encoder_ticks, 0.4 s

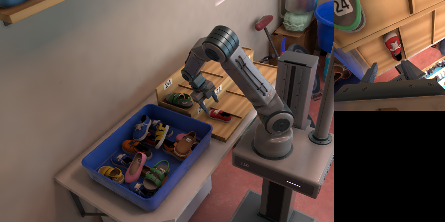R joints 48 29 -54 126 6 49 3, -24 -336 136, -27 25 -93, -90 26 34, 62. Torso joints 608. Base. Camera 1026 307 1076, -59 -52 -61, -58 80 -12
2592,2372,1429,3480,2115,2600,2078,62,608,0,0,2048

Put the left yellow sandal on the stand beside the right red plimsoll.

2495,2414,1443,3394,2218,2674,2269,62,608,0,0,2048
